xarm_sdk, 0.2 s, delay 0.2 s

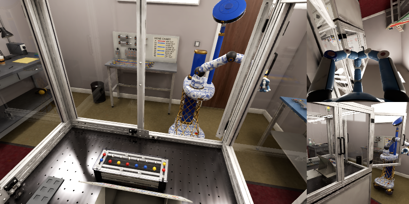R 437 467 1137, 90 -25 -35, 42 65 63, 0, tips 0 -8 133, 7 3 134, -7 4 134. Base. Camera 1691 -271 1682, -84 -11 -52, -15 99 5
arm.set_servo_cartesian([436.9, 467.4, 1137.0, 119.0, 43.6, 95.6])
arm.set_gripper_position(0)
arm.move_thumb(0.0, -8.2, 132.7)
arm.move_index(6.5, 3.0, 133.9)
arm.move_middle(-6.5, 3.5, 133.8)
base.move(0.0, 0.0, 0.0)

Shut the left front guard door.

arm.set_servo_cartesian([373.5, 359.2, 1135.2, 130.1, 45.8, 90.6])
arm.move_thumb(0.0, -5.2, 131.1)
arm.move_index(1.5, 1.9, 130.9)
arm.move_middle(-1.7, 0.8, 130.1)
base.move(0.0, 0.1, 0.0)
